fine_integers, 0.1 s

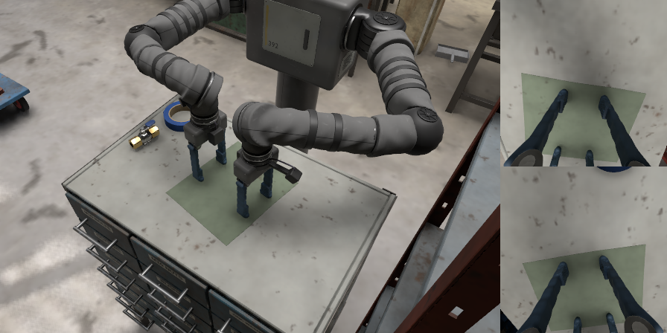R 526 21 18, 0 0 -100, -99 17 0, 65. L 553 179 18, 0 -1 -100, 98 -17 0, 66. Camera 1036 476 778, -56 -36 -75, -55 83 1
52604,2132,1791,20208,-24043,-6,6517,55347,17876,1783,24034,20178,-61,6567

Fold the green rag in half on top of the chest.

52557,2112,1278,20229,-24019,-1,6518,55350,17877,1365,24038,20182,-72,6566
